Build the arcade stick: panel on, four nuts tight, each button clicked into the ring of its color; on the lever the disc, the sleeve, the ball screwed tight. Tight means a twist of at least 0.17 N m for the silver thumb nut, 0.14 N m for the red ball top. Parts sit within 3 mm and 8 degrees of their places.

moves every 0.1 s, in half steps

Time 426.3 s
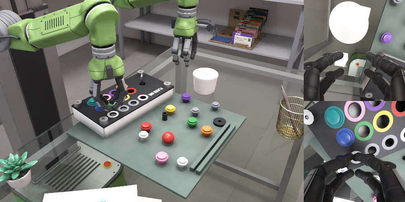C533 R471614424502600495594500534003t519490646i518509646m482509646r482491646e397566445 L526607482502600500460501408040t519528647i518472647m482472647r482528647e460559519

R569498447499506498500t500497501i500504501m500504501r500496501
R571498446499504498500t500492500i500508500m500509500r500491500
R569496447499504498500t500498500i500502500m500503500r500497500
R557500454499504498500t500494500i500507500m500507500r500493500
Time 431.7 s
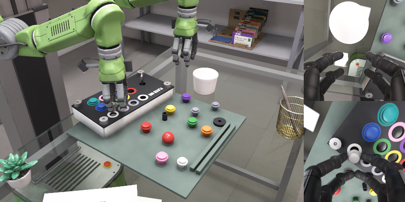C533 R473615426506600501502499600022t519481646i518519646m482507643r482493643e399572445 L526607482502600500460501408040t519528647i518472647m482472647r482528647e460558519

R499510503
R498504501
hold
hold
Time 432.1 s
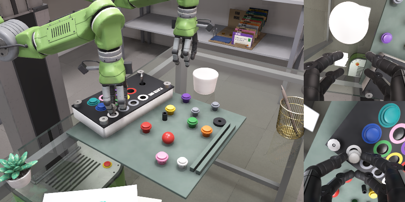C533 R473616426506600501502499600022t519481646i518519646m482507643r482493643e399572445 L526607482502600500460501408040t519528647i518472647m482472647r482528647e460558519

R498504501
R501510502
R500512500
R497510499
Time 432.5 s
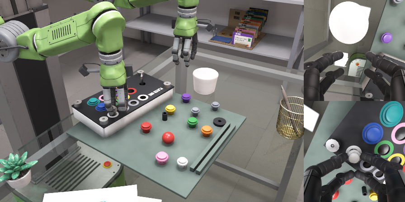C533 R473618426506600501502499600019t519483646i518517646m482507643r482493643e399573445 L526607482502600500460501408040t519528647i518472647m482472647r482528647e460558519

R497506499t500510497i500486496m500497499r500503499
hold
hold
hold
R498502501
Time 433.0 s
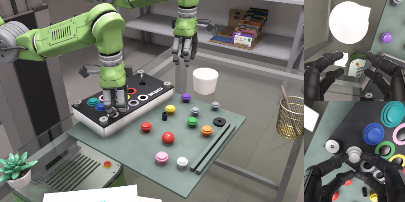C533 R473619426506600501502499600021t519482647i518519647m482507643r482493643e399574445 L526607482502600500460501408040t519528647i518472647m482472647r482528647e460558519

R498506501t500508497i500488496m500498499r500502499
Rt500503499i500496499m500499500r500501500
R497500499t500499500i500501500m500501500r500499500
Rt500497501i500504501m500503501r500497501
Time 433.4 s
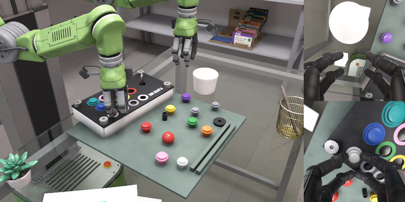C533 R473620426506600501502499600020t519482646i518518647m482507643r482493643e399574445 L526607482502600500460501408040t519528647i518472647m482472647r482528647e460558519

Rt500496500i500504500m500504500r500496500
Rt500494500i500506500m500512502r500488502
Rt500496500i500504500m500513503r500487503
Rm500511503r500489503
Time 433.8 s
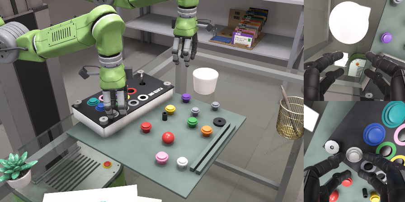C533 R473620426506600501502499600031t519476647i518524647m482516645r482483645e399574445 L526607482502600500460501408040t519528647i518472647m482472647r482528647e460558519

Rm500507502r500493502
hold
R498498501
R498490501
